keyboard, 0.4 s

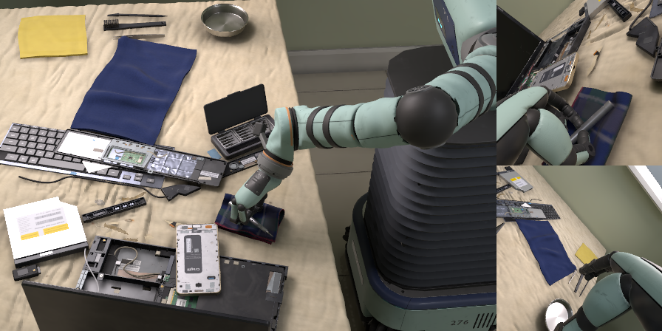R 100 880 1470, 0 100 0, -99 0 -11, 81, tips 13 -10 103, 18 89 104, 3 90 105. L 39 1169 989, 1 100 0, 68 0 74, 0, tips 14 -29 90, 16 -46 92, 6 -38 52. Camera 1171, 2 72 69, 100 -3 0

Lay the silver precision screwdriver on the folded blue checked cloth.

L> z15 thumb -1 15 4 index -2 -19 2 middle 0 0 8
